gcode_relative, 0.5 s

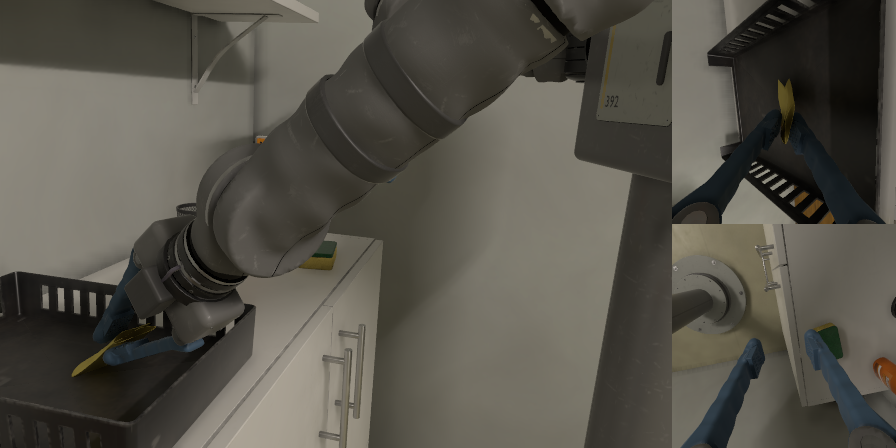R 440 -126 1003, 10 -3 -99, 95 -29 10, 50. L 716 233 866, 61 -44 -65, -53 38 -76, 7. Camera 526 734 1113, -4 -97 -23, -100 3 5

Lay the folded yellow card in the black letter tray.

T1 G91 G1 X0.0 Y-0.1 Z0.0
T2 G91 G1 X4.2 Y1.9 Z-7.5 A0.0 B0.5 C-0.3 S7.2
